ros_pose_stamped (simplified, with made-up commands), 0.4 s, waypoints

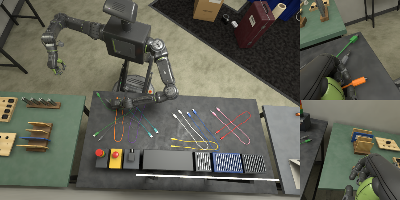R 361 -349 230, 4 38 -92, 100 -7 1, 4, tips 17 33 106, 18 61 108, 6 44 74, -10 40 66, -21 39 59. L 369 17 7, -35 -13 -93, -34 94 0, 5, tips 17 -33 107, 18 -62 108, 6 -44 74, -10 -40 66, -21 -39 59. Base. Camera 812 357 1258, -39 -7 -92, -30 95 6
right_pose: {position: {x: 0.3610, y: -0.3490, z: 0.2299}, orientation: {x: -0.716, y: -0.670, z: -0.145, w: 0.129}}
right_gripper: {position: 0.0039}
right_thumb: {thumb_x: 0.0172, thumb_y: 0.0333, thumb_z: 0.1064}
right_index: {index_x: 0.0181, index_y: 0.0609, index_z: 0.1079}
right_middle: {middle_x: 0.0063, middle_y: 0.0436, middle_z: 0.0741}
right_ring: {ring_x: -0.0098, ring_y: 0.0401, ring_z: 0.0660}
right_little: {little_x: -0.0215, little_y: 0.0392, little_z: 0.0594}
left_pose: {position: {x: 0.3693, y: 0.0165, z: 0.0070}, orientation: {x: 0.168, y: -0.967, z: 0.034, w: 0.189}}
left_gripper: {position: 0.0050}
left_thumb: {thumb_x: 0.0174, thumb_y: -0.0327, thumb_z: 0.1066}
left_index: {index_x: 0.0179, index_y: -0.0618, index_z: 0.1077}
left_middle: {middle_x: 0.0059, middle_y: -0.0436, middle_z: 0.0742}
left_ring: {ring_x: -0.0099, ring_y: -0.0404, ring_z: 0.0661}
left_little: {little_x: -0.0211, little_y: -0.0388, little_z: 0.0595}
base: {forward: 0.0000, left: 0.0000, turn_left: 0.000}

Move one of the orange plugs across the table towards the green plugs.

right_pose: {position: {x: 0.3610, y: -0.3485, z: 0.2301}, orientation: {x: -0.716, y: -0.671, z: -0.145, w: 0.128}}
right_thumb: {thumb_x: 0.0172, thumb_y: 0.0332, thumb_z: 0.1064}
right_index: {index_x: 0.0180, index_y: 0.0610, index_z: 0.1080}
right_middle: {middle_x: 0.0062, middle_y: 0.0436, middle_z: 0.0740}
right_ring: {ring_x: -0.0099, ring_y: 0.0403, ring_z: 0.0655}
right_little: {little_x: -0.0213, little_y: 0.0392, little_z: 0.0595}
left_pose: {position: {x: 0.3692, y: 0.0160, z: -0.0048}, orientation: {x: 0.168, y: -0.967, z: 0.035, w: 0.189}}
left_gripper: {position: 0.0046}
left_thumb: {thumb_x: 0.0174, thumb_y: -0.0325, thumb_z: 0.1070}
left_index: {index_x: 0.0180, index_y: -0.0613, index_z: 0.1078}
left_middle: {middle_x: 0.0058, middle_y: -0.0438, middle_z: 0.0746}
left_ring: {ring_x: -0.0100, ring_y: -0.0402, ring_z: 0.0654}
left_little: {little_x: -0.0208, little_y: -0.0388, little_z: 0.0594}
base: {forward: 0.0000, left: 0.0002, turn_left: 0.000}
